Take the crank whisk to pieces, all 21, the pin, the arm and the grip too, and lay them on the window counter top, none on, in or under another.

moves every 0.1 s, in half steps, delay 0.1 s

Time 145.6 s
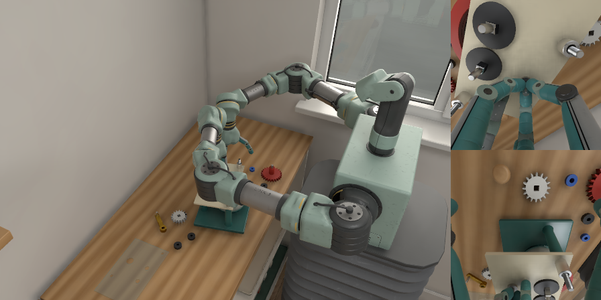C540 R501762551500600499574500433142t500404638i583548638m417548637e566693580 L489756525500600500427500431002t500509646i508496646m491495646e492697454

L503472496
L503474496
R503504494504500499500m504498503
R503500496
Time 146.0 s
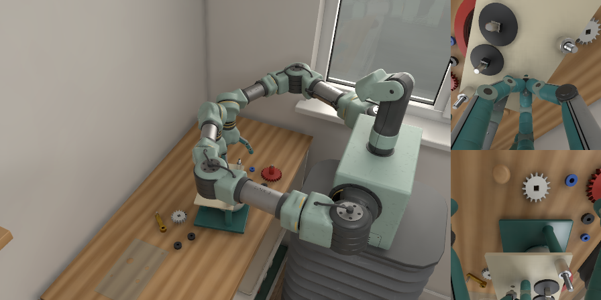C540 R501762551499600499574500433142t500404638i583548638m417547638e566693580 L489752525500600500427500431002t500509646i508496646m491495646e492695454

hold
hold
hold
hold
L503500496
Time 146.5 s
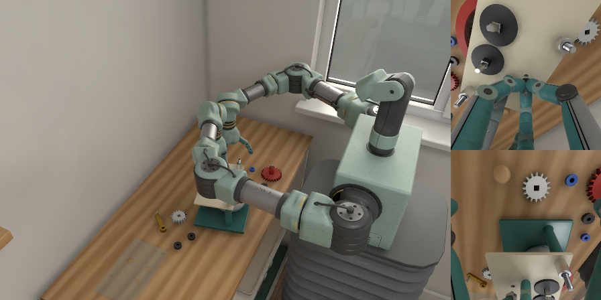C540 R501762551499600499574500433142t500404638i583548638m417548638e566693580 L489753525500600500427500431002t500509646i508496646m491495646e492695454

hold
hold
Rm504499502
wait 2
L501474494
L498448489e498478500
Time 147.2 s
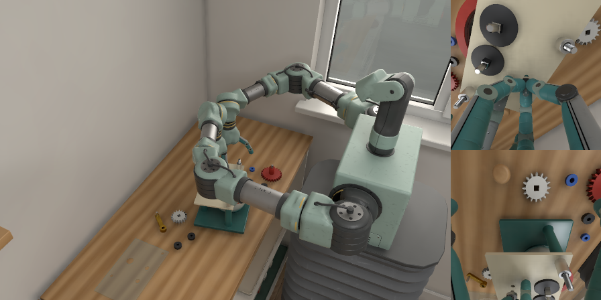C540 R501762551499600499574500433142t500404638i583548638m417548638e566693580 L489753525500600500427500431002t500509646i508496646m491495646e492695454

Re493506495 L487418475e491454486
Re491496494 L474406456e482446468
L455424428
L441460405
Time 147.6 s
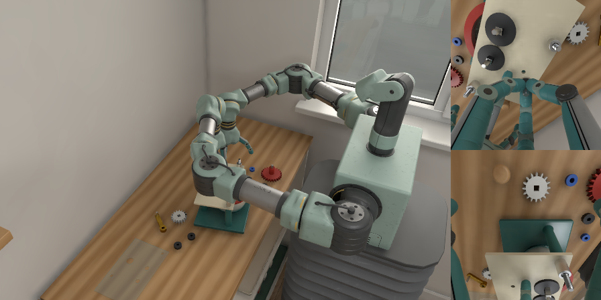C540 R501762551499600499574500432142t500404638i583548638m417548638e566693580 L487741521500600500427500431002t500509646i508496646m491495646e489687449

Rm504498503 L432502391i486508491
L430536390
L433564393
R503498496t500505503i495497503m506497504 L436580400498498500500
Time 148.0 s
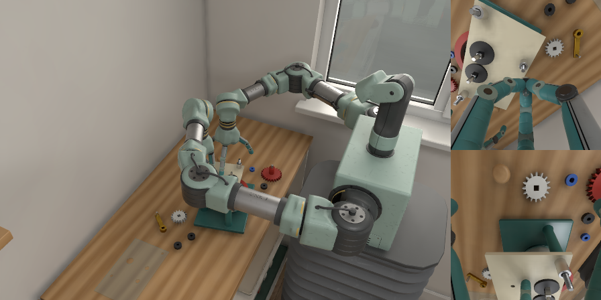C540 R501762551499600499574500432142t500404638i583548638m417548638e566692580 L476742505500600501427500431002t500509646i508496646m491495646e482689433

R503482496t500513508i488493508m512494508 L441592405
R505460493504504499500t500513508m511494508 L444600412
R518436479502514498500t500510505i491495505m512494507 L451608419
R532422461502526498500t500508502i491495503m511493504 L455614426
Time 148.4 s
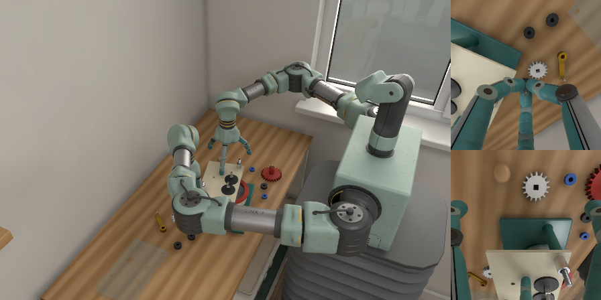C540 R502759550500600500573500432142t500416646i573542645m425543644e566690580 L466757491500600500428500431002t500509646i508496646m491495646e480699420

R548426442500532500500t500506500i490494501m511494501 L465618440
R556440432500534500500t500504500i489494500m511494500 L475616452
R551460437500524500500t500504500i490494500m510494500 L485600471
R542476451500516498500t500509500i490495500m510494500 L493576482
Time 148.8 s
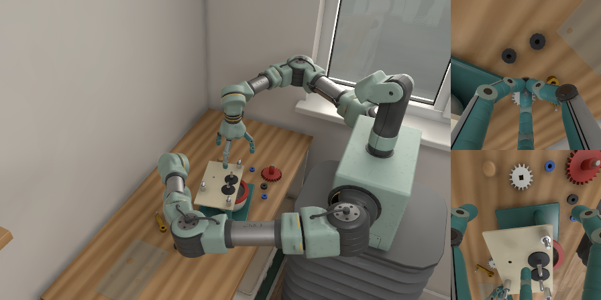C540 R508748542500600500561500421128t500424647i560535647m439535647e567685581 L460775482501600500428500431002t500509646i508496646m491495646e481709415

R526488470t500510500i490494500m510494500 L498546491
Rt500509500i490494500m510494500
R505496493t500508500i490494500m510494500
Rt500508500i490494500m510494500 L502500500
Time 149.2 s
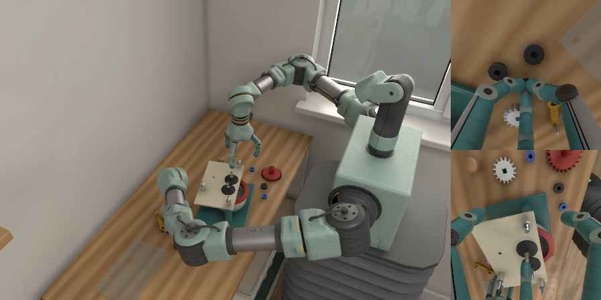C540 R512746537500600500557500418103t500435647i549528647m451528647e567685581 L459783481500600500428500431002t500509646i508496646m491495646e481713414

R503496496t500508500i490494500m510494500
Rt500509500i490494500m510494500
Rt500510500i490494500m510494500 L502498498
Rt500510500i489494500m510494500
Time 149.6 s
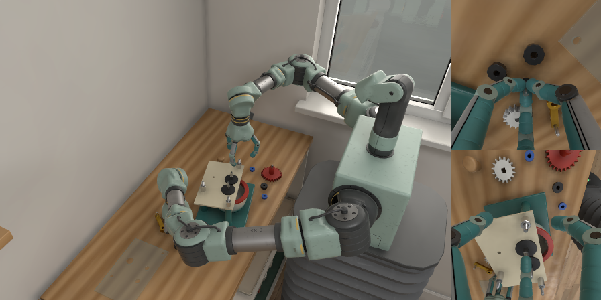C540 R512746537500600500557500418077t500446647i537521647m463521647e567685581 L459783481500600500428500431002t500509646i508496646m491495646e481713414

Rt500510500i489494500m511494500
R502498500t500512500i489494500m511494500 L502496500
Rt500512500i495497500m506497500
Rt500513500i495497500m505497500
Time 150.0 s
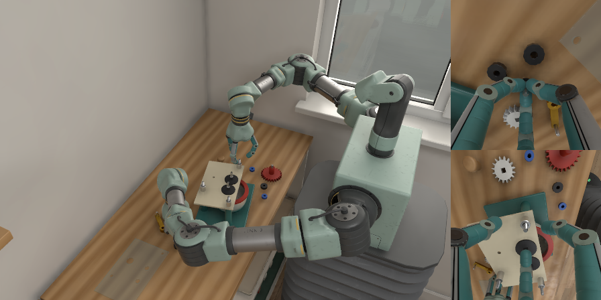C540 R512746537500600500557500418049t500460647i525514647m475515647e567685581 L459783481500600500428500431002t500509646i508496646m491495646e481713415

Rt500513500m503498500
Rt500502499i496498499m503498499
Rt500505498i491495497m509495497
Rt500503499i498499499m502499499
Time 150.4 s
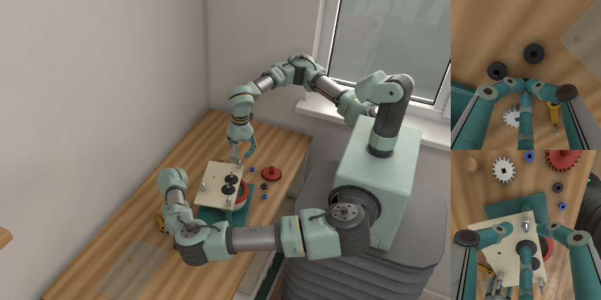C540 R512746537501600500557500418036t500470647i521512646m479512646e567685581 L459783481500600500428500431002t500509646i508496646m491495646e481713415

R502508498t500508499i494497498m506497498 L502498498t500494497i492504496m508504496
R502524498500500502500t500510497i492495496m508495496 Lt500501500i499500500m501500500
R504542499t500498501i503501501m498501501 Lt500502500i501499500m499499500
R504554499t500498502i506503503m494503503 Lt500503500i502499500m498499500
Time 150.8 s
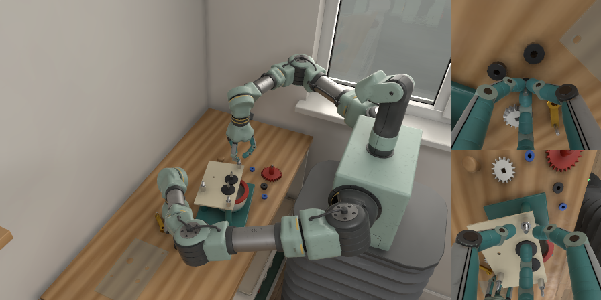C540 R512748537500600500557500418017t500480644i513507643m487508643e567687581 L459783481500600500428500431004t500510646i508495646m490494646e481713415

R504552499 Lt500503499i503498499m497498499
R502540498 Lt500505500i506497500m495497500
R500524498t500505500i496498500m504498500 Lt500505500
Rt500506500 Lt500504501
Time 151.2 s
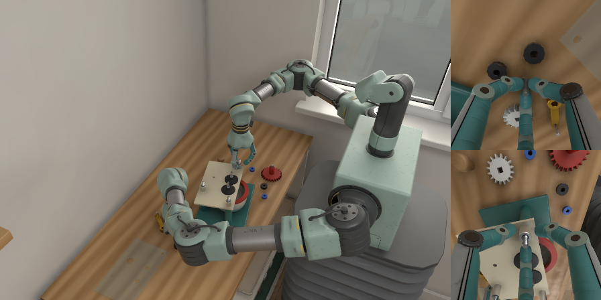C540 R512756537500600500557500418031t500476647i520511647m480511647e567691581 L459783481500600500428500431013t500515646i513493646m487492646e481713415

R503504496t500506500i495497500m505497500
R502500498t500505500i495497500m504497500
Rt500506500i495497500m504497500
Rt500506500i495497500m505497500
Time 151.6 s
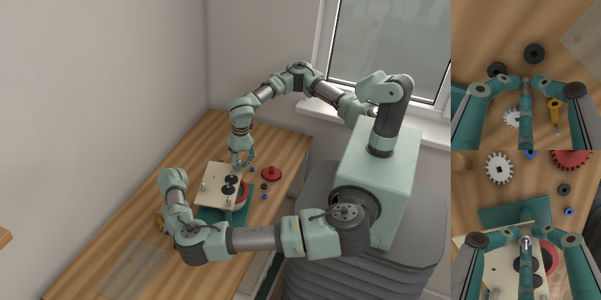C540 R512757537500600500557500418017t500484647i514508647m486508647e567692581 L459783481500600500428500431019t500518647i515492646m485491646e481713415

Rt500501499i498499499m502499499
Rt500504497i494497496m506497496
Rt500507496i490494494m509495494
R502488498i491495495m509495495
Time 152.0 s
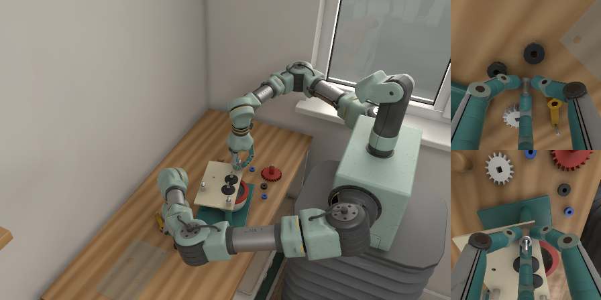C540 R512757537500600500557500418014t500485647i512507647m487507646e567692581 L459783481500600500428500431019t500518647i515491646m485491646e481713415

R502468498
R502442498t500506497 L502484498
R503420496 L502464498
R505414505 L506436501502506500500t500506500i506497500m495497500
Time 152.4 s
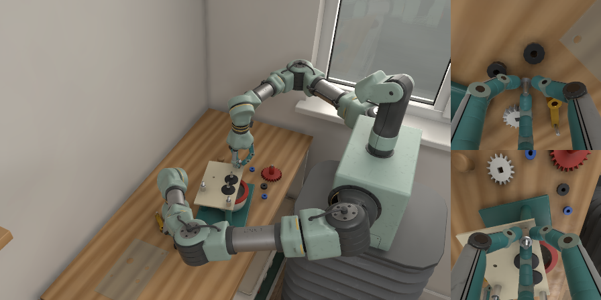C540 R512753537500600500557500418013t500485646i512507646m487507646e568688581 L459783481500600500428500431019t500518647i515491646m485491646e481712415

R509420518 L511410508502516500500
R516452544 L519400518500526500500t500505500
R523494572 L527400530500536500500
R529536593 L533408539500542500500
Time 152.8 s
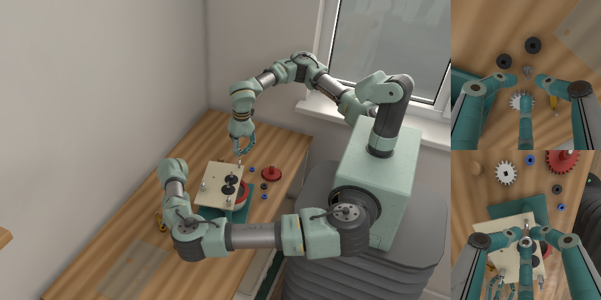C540 R514742541500600500557500418013t500485646i512507646m487507646e572682583 L461770483500600500422500437030t500523647i521489646m480488646e479703415

R531568604 L538416546500546500500
R531588602 L543422553500548500500
R531600594 L546426556500548500500
R528608585 L548432558500548500500
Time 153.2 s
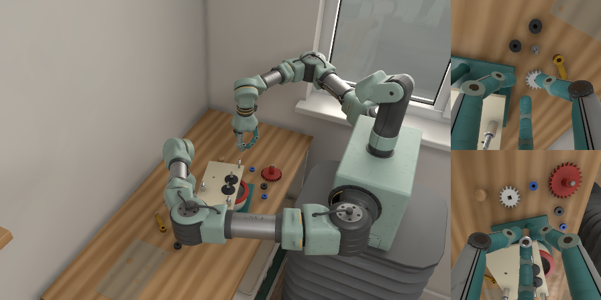C540 R518752557500600499557500418013t500485646i512507646m487507646e582689589 L466757490500600500409500458031t500524647i521488646m480488646e479694421

R526614576 L550436559500546500500
R524618566 L553444563500542500500
R520620553 L554452566500538500500
R515610536 L551468561500528500500
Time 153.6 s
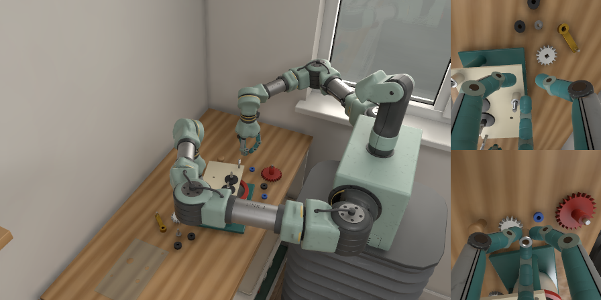C540 R522771569500600499557500418013t500485646i512507646m487507646e588699590 L474747500500600500402500482031t500524647i521488646m480488646e482687431

R508588520 L540490547
R505560507 L527504530
hold
R501512496
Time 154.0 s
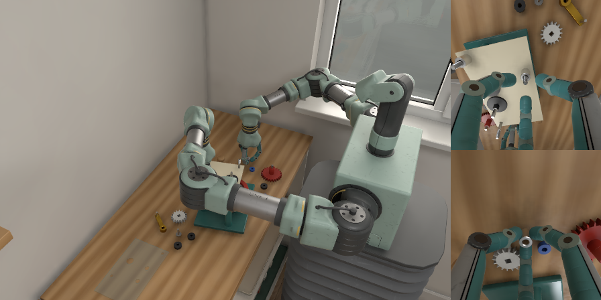C540 R523785573500600500557500418013t500485646i512507646m487507646e589705590 L480746508500600500400500491031t500524647i521488646m480488646e484687437

hold
hold
hold
Rt500503499i496497498m504498498 L502516498
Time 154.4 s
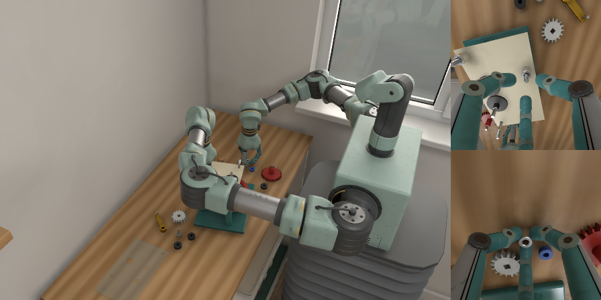C540 R523786573500600500557500418013t500485646i512507646m487507646e589705590 L480746508500600500400500491031t500524647i521488646m480488646e484687438

Rt500500501i500500501m501500500e494504497 L501536496e501536506
Rt500498500i501501500m499501500 L501552496
Rt500497500i502502500m498501500 L501556496
Rt500496499i503502499m497502499 L501546496
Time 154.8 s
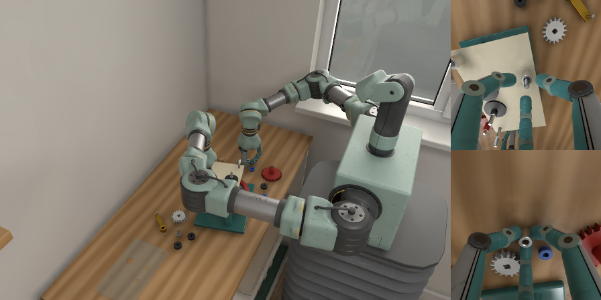C540 R523786573500600500557500418018t500483647i514508647m485508646e589705590 L480754509500600500400500491031t500524647i521488646m480488646e484692438

Rt500494500i506504500m494503500 L503532496t500496500i497501500m503502500
Rm495503500 L503516496t500495500i496502500m504502500
Ri504502500 L503508496t500495500m504502500
Lt500495500i496502500m504502500
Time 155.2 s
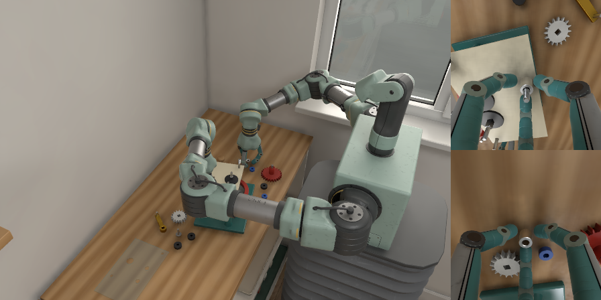C540 R523786573500600500557500418029t500478647i519511647m481511646e589706590 L480757508500600500400500491024t500519647i518490646m483490646e484695438

Lt500495500i496502500m504502500
Lt500495500i496502500m504503500
Lt500499500i496502500m504503500
Lt500501500i496502500m504503500
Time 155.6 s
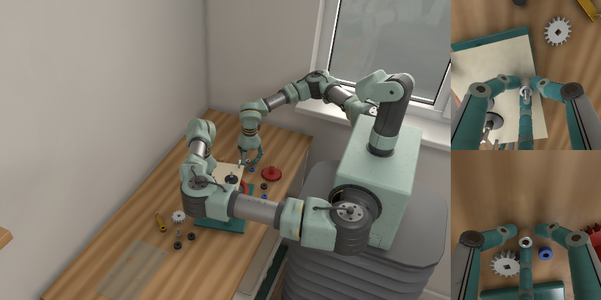C540 R523786573500600500557500418030t500477647i520511646m480511646e589706590 L480758508500600500400500491015t500515647i514492647m486492647e484695438

Li496502500m499500500
Lt500495498i497502498m504502498
Lt500491497i494503496m507504496
Lt500493497i496502497
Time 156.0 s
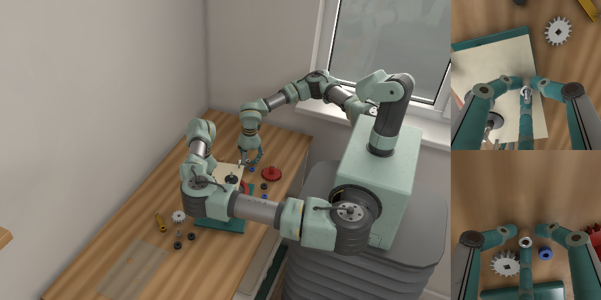C540 R523786573500600500557500418030t500477647i520511646m480511646e589706590 L480757508500600500400500491013t500515647i513493646m487493647e484695438

L501498496m506504497
Lt500495498i496503498
hold
hold
R500470498 L501476496
